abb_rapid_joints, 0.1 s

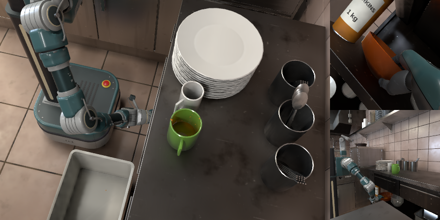R joints 32 39 -94 73 101 43 -42, 515 -120 32, 59 14 -80, 71 38 59, 4, tips 16 41 123, 20 60 124, 5 60 124, -12 58 120, -27 62 108. Torso joints 556. Camera 505 -822 1485, -2 45 -89, 98 20 8
MoveAbsJ [31.9,38.8,-94.4,72.9,100.9,42.6,-42.3], vmax, fine, tool0;
g_MoveTo 3.9;
Set_thumb [15.6,41.1,123.5];
Set_index [20.2,60.2,124.2];
Set_middle [4.7,59.6,123.9];
Set_ring [-12.4,58.4,120.3];
Set_little [-27.3,62.4,107.7];
Set_torso [555.5];

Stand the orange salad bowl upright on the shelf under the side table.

MoveAbsJ [31.9,38.8,-94.3,73.0,101.0,42.6,-42.4], vmax, fine, tool0;
g_MoveTo 26.4;
Set_thumb [14.6,23.1,123.5];
Set_index [20.2,73.2,125.2];
Set_middle [3.7,71.6,124.9];
Set_ring [-12.4,70.4,121.3];
Set_little [-27.3,74.3,108.7];
